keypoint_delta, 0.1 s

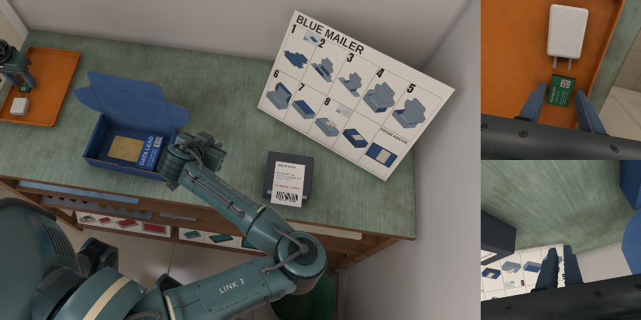R -55 854 413, 31 77 56, -88 1 47, 10. L -641 961 673, 0 100 0, -99 0 13, 43. Base. Camera 984, 1 92 40, 100 -1 0

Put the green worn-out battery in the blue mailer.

L500503500 B500500500
